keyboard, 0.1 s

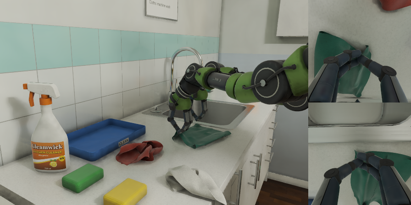R 201 338 1096, 0 100 -1, 88 0 -47, 0, tips 0 -1 141, 12 3 144, -12 3 144. L 102 336 923, 1 100 1, -83 0 56, 0, tips 0 4 142, 12 -5 144, -12 -7 145. Base. Camera 381, 0 24 97, 100 -1 0

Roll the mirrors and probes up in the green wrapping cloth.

R> d3 f1 s6 z7 thumb 0 -1 3 index 0 0 2 middle 0 -1 2
